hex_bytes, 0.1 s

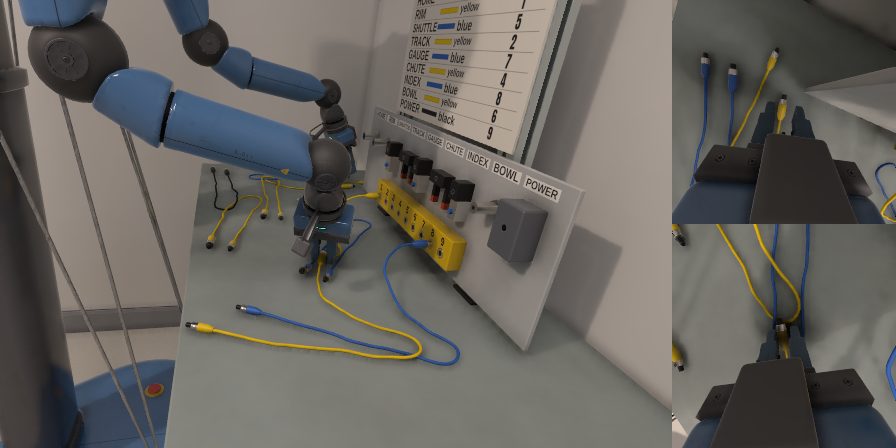R 16 342 682, 7 88 48, 99 0 -14, 19. L 70 298 1164, 37 91 20, 47 0 -88, 27. Base. Camera 362, 4 38 92, 99 -12 0

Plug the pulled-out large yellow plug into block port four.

800800800800800800FFF800800800800800800B5E800800800
